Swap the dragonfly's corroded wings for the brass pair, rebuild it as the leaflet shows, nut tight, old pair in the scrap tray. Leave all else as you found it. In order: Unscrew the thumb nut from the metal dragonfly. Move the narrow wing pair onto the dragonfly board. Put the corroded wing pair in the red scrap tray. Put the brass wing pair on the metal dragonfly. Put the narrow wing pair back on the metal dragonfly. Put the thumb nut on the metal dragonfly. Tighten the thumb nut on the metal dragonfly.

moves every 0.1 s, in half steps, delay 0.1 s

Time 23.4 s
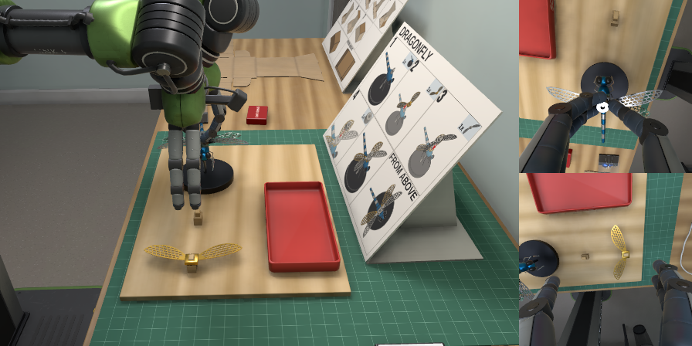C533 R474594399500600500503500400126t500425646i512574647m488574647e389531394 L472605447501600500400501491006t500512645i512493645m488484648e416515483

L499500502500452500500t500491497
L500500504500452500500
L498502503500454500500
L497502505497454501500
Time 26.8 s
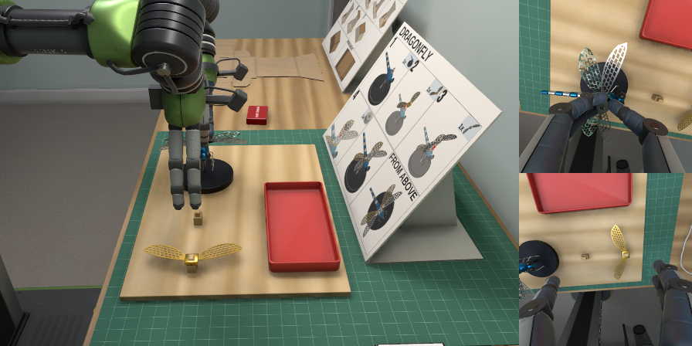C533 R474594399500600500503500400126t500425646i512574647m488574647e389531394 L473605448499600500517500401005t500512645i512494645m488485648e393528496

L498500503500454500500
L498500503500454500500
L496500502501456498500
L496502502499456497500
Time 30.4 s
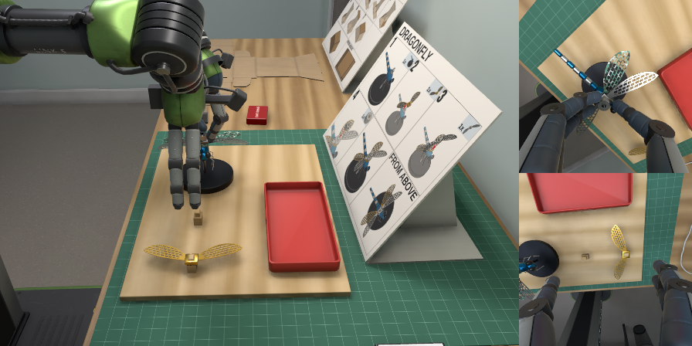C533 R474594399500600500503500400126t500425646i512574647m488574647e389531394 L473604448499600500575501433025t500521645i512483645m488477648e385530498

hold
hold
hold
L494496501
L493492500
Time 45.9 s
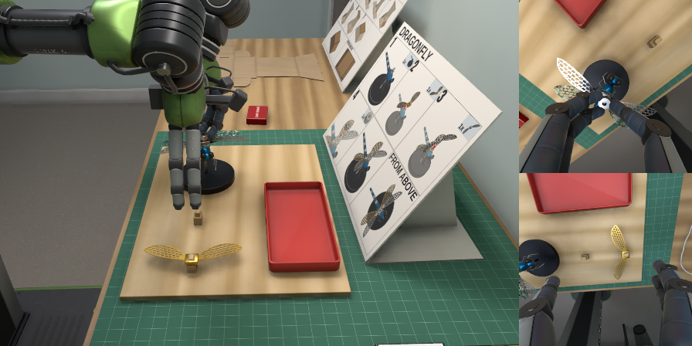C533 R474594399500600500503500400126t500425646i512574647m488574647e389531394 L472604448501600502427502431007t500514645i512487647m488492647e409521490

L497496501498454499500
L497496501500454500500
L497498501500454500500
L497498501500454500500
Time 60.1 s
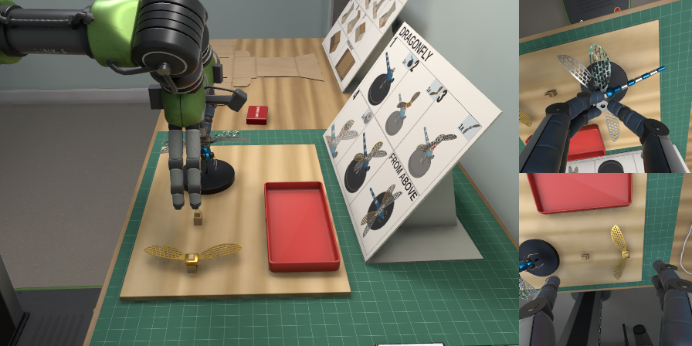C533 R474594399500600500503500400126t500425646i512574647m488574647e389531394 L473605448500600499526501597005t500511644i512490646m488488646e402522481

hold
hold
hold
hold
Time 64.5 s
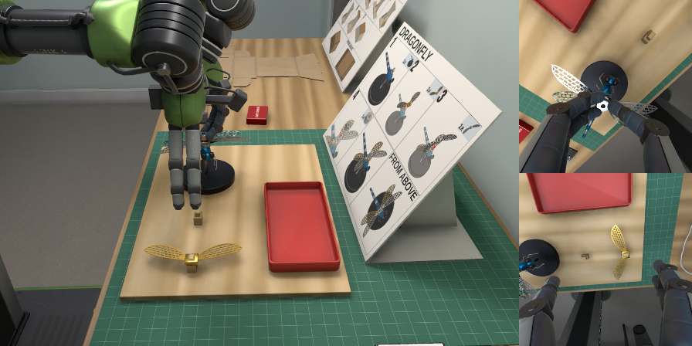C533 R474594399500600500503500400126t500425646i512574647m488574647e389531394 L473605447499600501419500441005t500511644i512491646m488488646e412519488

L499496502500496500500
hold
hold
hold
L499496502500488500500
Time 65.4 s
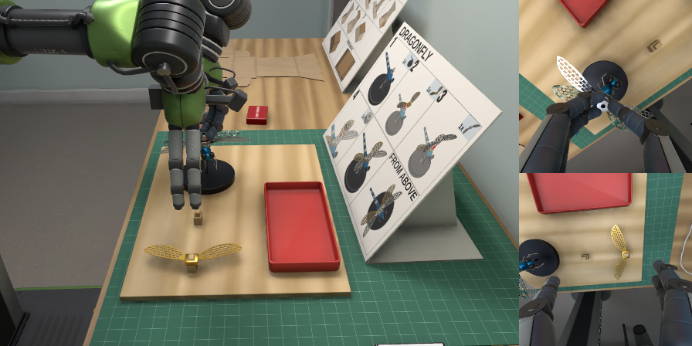C533 R474594399500600500503500400126t500425646i512574647m488574647e389531394 L473605447499600501431500428005t500511644i512491646m488488646e410520489

L501496503498458499500
L501496503500458500500
L501496503500458500500
L500496500500458500500
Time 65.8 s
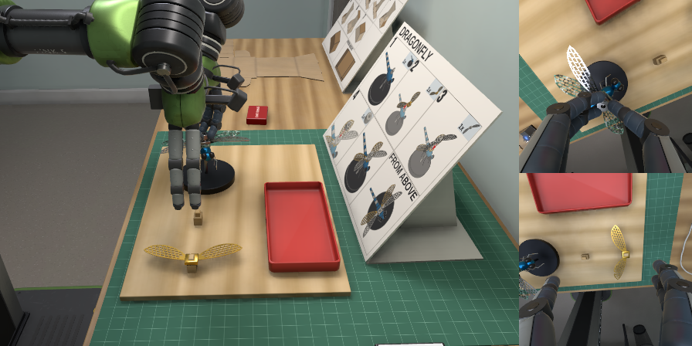C533 R474594399500600500503500400126t500425646i512574647m488574647e389531394 L473605447499600500450500413005t500511644i512491646m488488645e405523492

L500496500500456500500
L499496502500454500500
L499496502498454499500
L499496502499454497500
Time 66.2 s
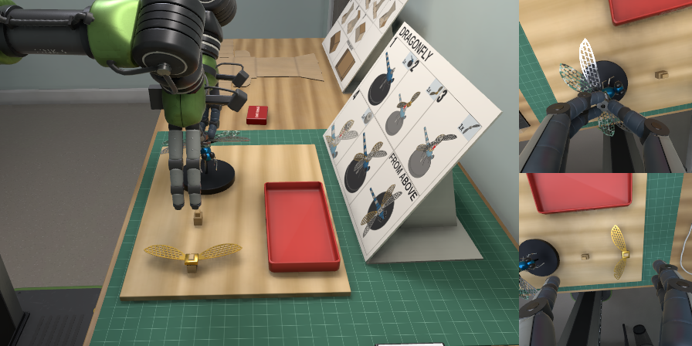C533 R474594399500600500503500400126t500425646i512574647m488574647e389531394 L473605447498600500474500403005t500511644i512491646m488488645e401525493

L498496503499456497500
L498496503500456500500
L498496503500454500500
L499496502500454500500
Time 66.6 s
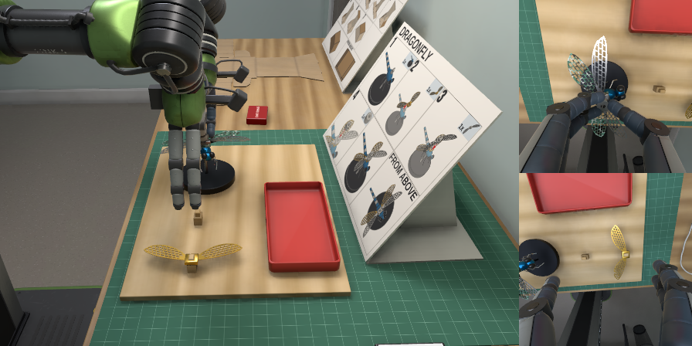C533 R474594399500600500503500400126t500425646i512574647m488574647e389531394 L473605447499600500500500400005t500511644i512491646m488488645e396527495

L499496502498454499500
L499496502498456499500
L500496500498456499500
L499496502500456500500
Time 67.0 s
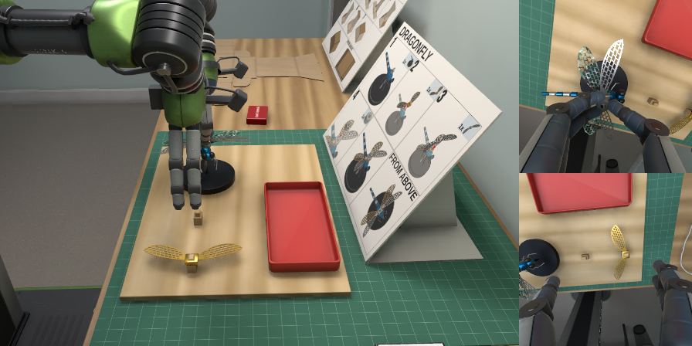C533 R474594399500600500503500400126t500425646i512574647m488574647e389531394 L473605447499600499526499404005t500511644i512491645m488488645e392529496

L499496502500456500500
L499496502500458500500
L499496502500458500500
L499496502501458498500
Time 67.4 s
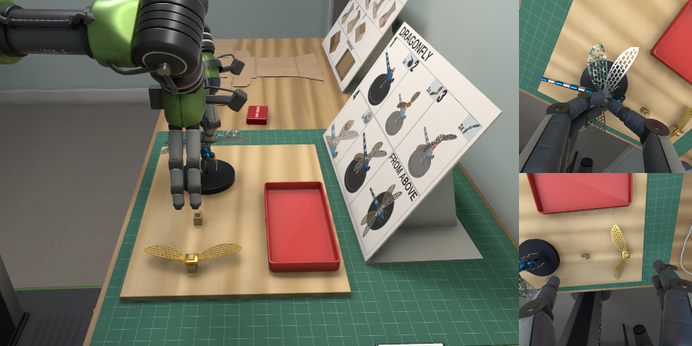C533 R474594399500600500503500400126t500425646i512574647m488574647e389531394 L474605447499600499550500413005t500511644i512491645m488488645e389530497

L499496502501460498500
L499496502499462497500
L498496503498464499500
L498496503498474499500
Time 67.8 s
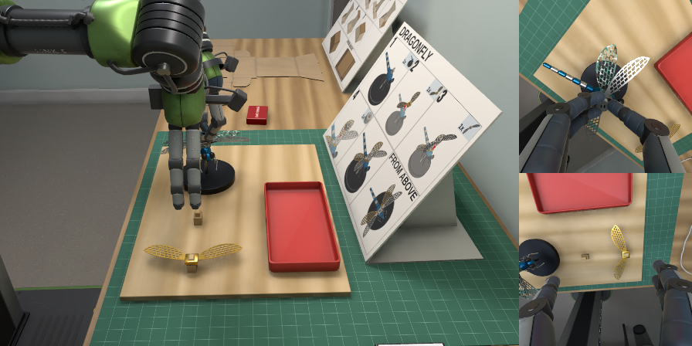C533 R474594399500600500503500400126t500425646i512574647m488574647e389531394 L474605447500600499568499427005t500511644i512491646m488488646e386530497

L499496502
hold
hold
hold
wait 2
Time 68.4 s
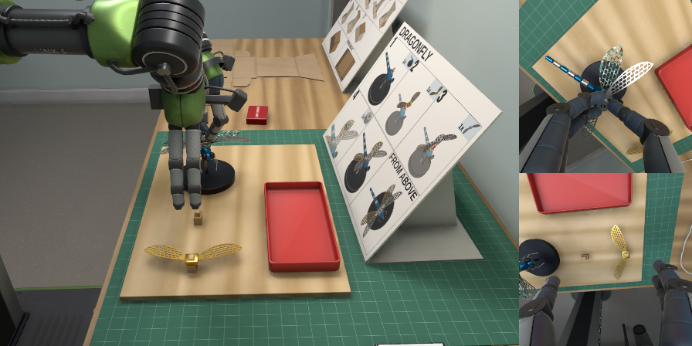C533 R474594399500600500503500400126t500425646i512574647m488574647e389531394 L474605447500600499575499433005t500511644i512491645m488488646e385530498

L499494502500500500500
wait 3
Lt500487495i500509497m500512495
Lt500501500i500501500m500501500
Lt500502500i500499500m500499500
Lt500502499i500498499m500498499
Lt500503499i500497499m500497499
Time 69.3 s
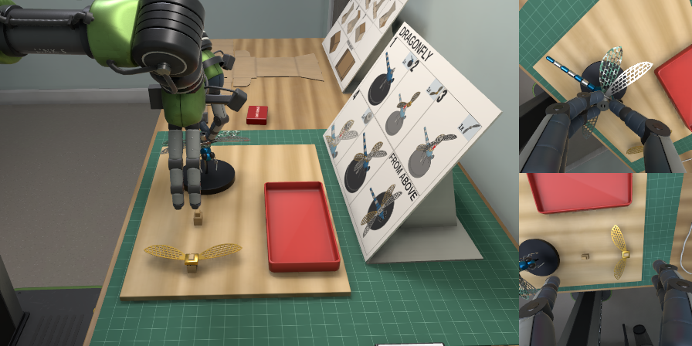C533 R474594399500600500503500400126t500425646i512574647m488574647e389531394 L474604447500600499575499433009t500514645i512489646m488486646e385530497

L499498502t500508501i500490500m500493500
Lt500513501i500482500m500486500
Lt500512501i500483500m500486500
Li500491500m500493500
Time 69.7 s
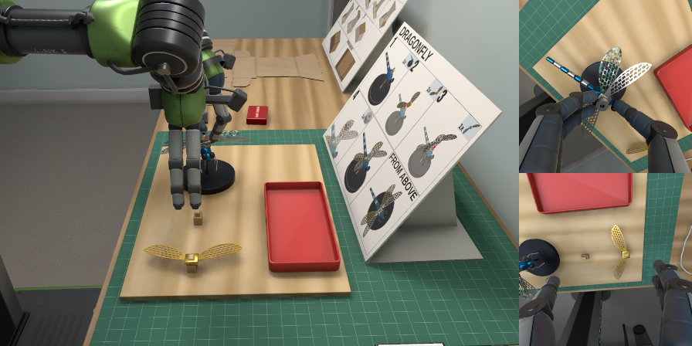C533 R474594399500600500503500400126t500425646i512574647m488574647e389531394 L474604447500600499575499433030t500523645i512477646m488476646e385530497

Li500498500
L494496501
L493492503
L491492504500512500500
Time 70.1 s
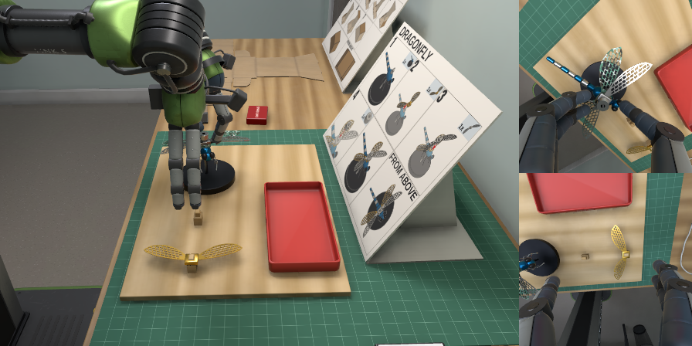C533 R474594399500600500503500400126t500425646i512574647m488574647e389531394 L474604447500600499575499433040t500528645i512472646m488472646e385530498

L493494503500536500500
L496496502500558500500
L499496502500574500500
L499496502498582499500
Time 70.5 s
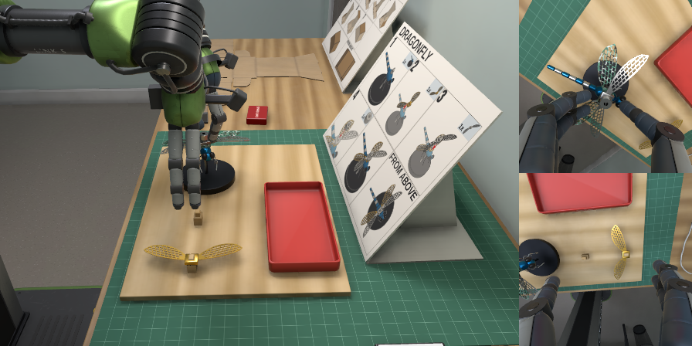C533 R474594399500600500503500400126t500425646i512574647m488574647e389531394 L473603448499600499559500419040t500528645i512472646m488472646e385530498

L499498502498586499500
L499500502498590499500
L500500500498592499500
L500498500498596499500
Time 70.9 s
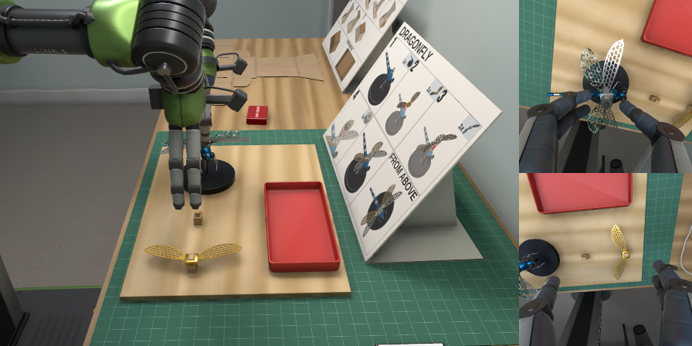C533 R474594399500600500503500400126t500425646i512574647m488574647e389531394 L473603448500600499513499401040t500528645i512472646m488472646e391529497

L500498500498598499500
L497498501500602500500
L497498501500604500500
L497496501500606500500
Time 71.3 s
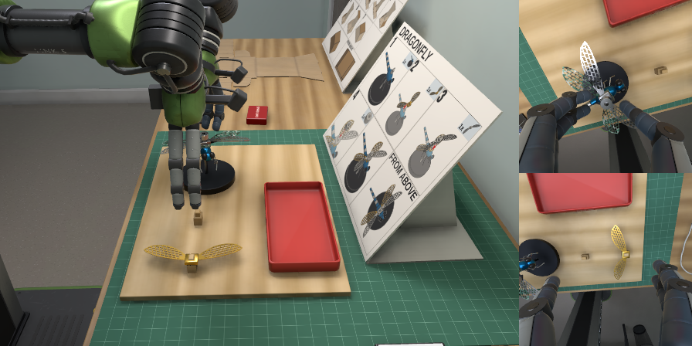C533 R474594399500600500503500400126t500425646i512574647m488574647e389531394 L473603448500600499456499410040t500528645i512472646m488472646e401525494

L499496502500606500500
L499496502500608500500
L499498502500610500500
L497498501500612500500
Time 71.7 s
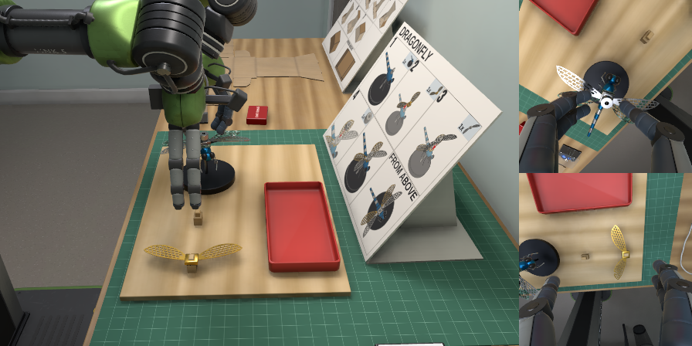C533 R474594399500600500503500400126t500425646i512574647m488574647e389531394 L474603448500600499412499452040t500528645i512472646m488472646e412519489

L497498501500614500500
L497496501499614497500
L497496501499614497500
L496498500501614498500
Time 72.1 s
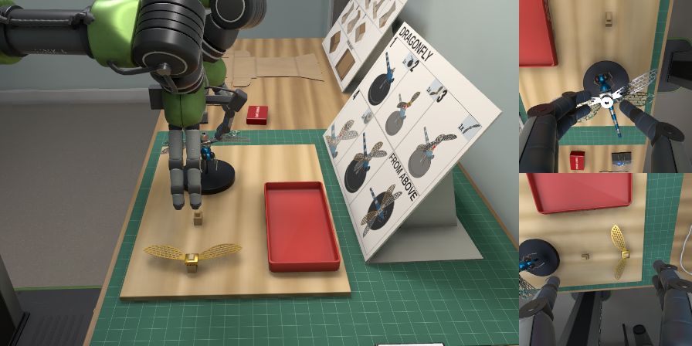C533 R474594399500600500503500400126t500425646i512574647m488574647e389531394 L474603448500600498401500517040t500528645i512472646m488472646e420512481

L496498500501614498500
L497498501501616498500
L497498501501616498500
L497498501501614498500
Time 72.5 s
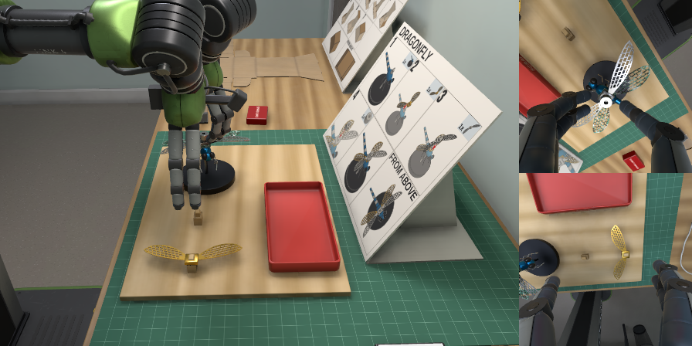C533 R474594399500600500503500400126t500425646i512574647m488574647e389531394 L474603447500600498433501574040t500528645i512472646m488472646e418512477

L496498502501612498500
L496498502501612498500
L496498502501612498500
L496498502501610498500
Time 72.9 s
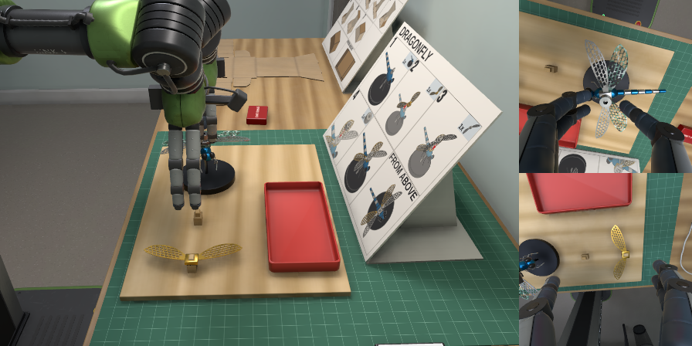C533 R474594399500600500503500400126t500425646i512574647m488574647e389531394 L474603447499600498493502600040t500528645i512472646m488472646e409517477

L496498502499608497500
L496500502499606497500
L498500503499604497500
L496500502499602497500
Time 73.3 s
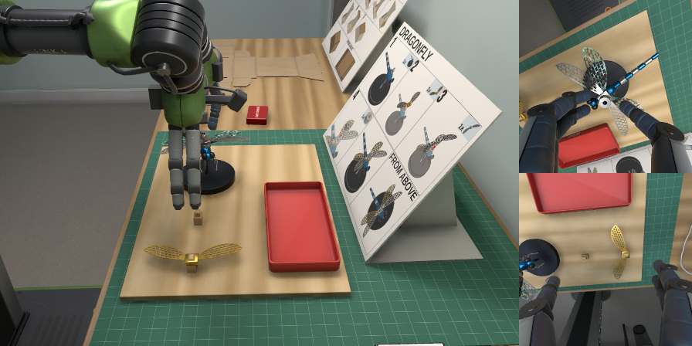C533 R474594399500600500503500400126t500425646i512574647m488574647e389531394 L473603447499600499553502585040t500528645i512472646m488472646e399524483

L496500502499598497500
L496498502499596497500
L499498502499592497500
L499498502499590497500
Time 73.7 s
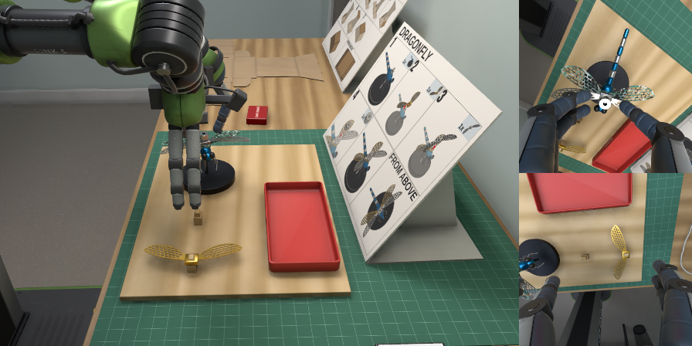C533 R474594399500600500503500400126t500425646i512574647m488574647e389531394 L473603447499600499591501542040t500528645i512472646m488472646e390528489

L499498502499586497500
L499498502499582497500
L498498503498578499500
L501498503498562499500
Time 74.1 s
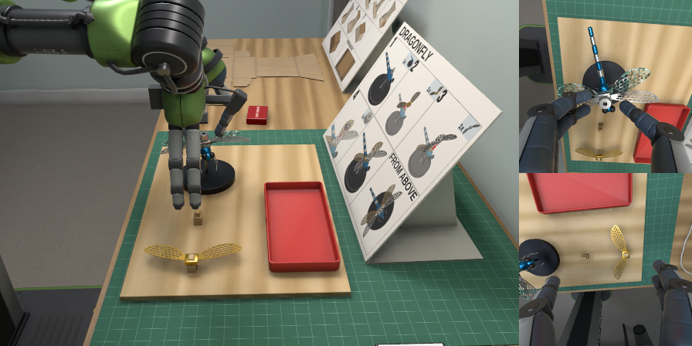C533 R474594399500600500503500400126t500425646i512574647m488574647e389531394 L473603448499600500600501494040t500528645i512472646m488472646e385530495

L502498501498538499500
L503498499
L503500499
hold
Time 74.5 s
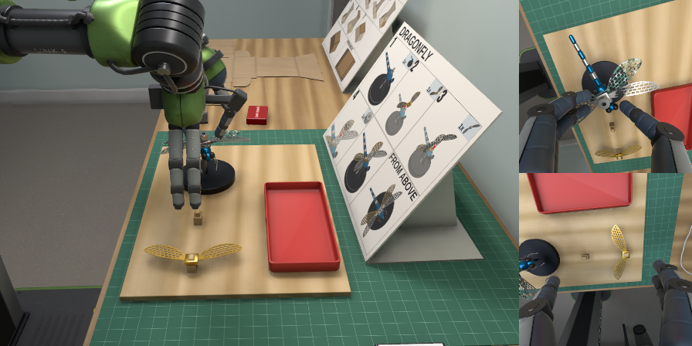C533 R474594399500600500503500400126t500425646i512574647m488574647e389531394 L474603448500600499596500472040t500528645i512472646m488472646e384530496

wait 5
L497500501
hold
hold
L497502501t500496500i500504500m500504500
L496506500
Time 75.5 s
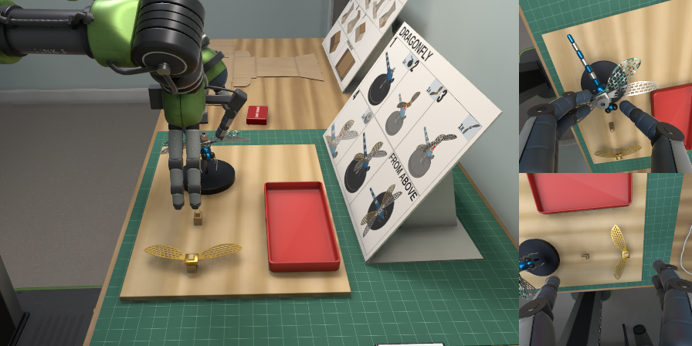C533 R474594399500600500503500400126t500425646i512574647m488574647e389531394 L474603447499600499596500472040t500528645i512472646m488472646e384530496

L496508500t500496500m500504500
L496506500t500496501i500504501m500504501
L497504501t500496501m500504501
Lt500497500i500504500m500504500
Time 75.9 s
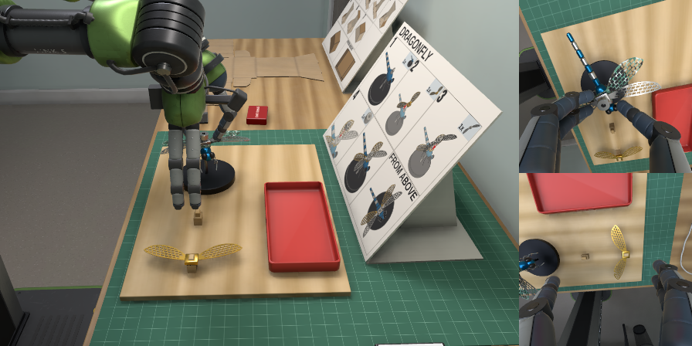C533 R474594399500600500503500400126t500425646i512574647m488574647e389531394 L474604447499600499596500472031t500524645i512476646m488476646e384530496

Lt500493498i500505499m500505499
Lt500499500i500502500m500502500
Lt500501500
hold
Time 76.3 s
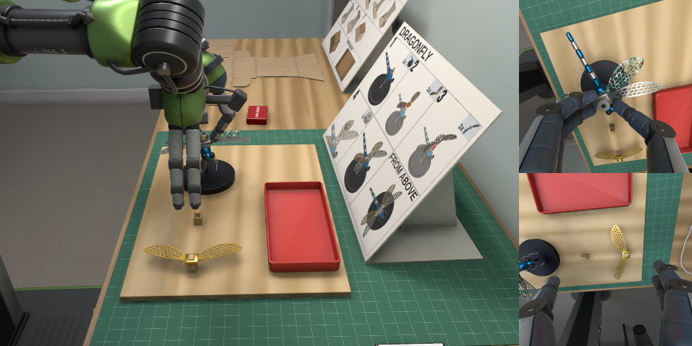C533 R474594399500600500503500400126t500425646i512574647m488574647e389531394 L474605447499600499596500472022t500520645i512480647m488480647e384530496

Lt500495500i500505500m500505500
Lt500495500
Lt500495500i500505500m500506500
Lt500495500i500505500m500505500
Lt500495500i500505500m500505500
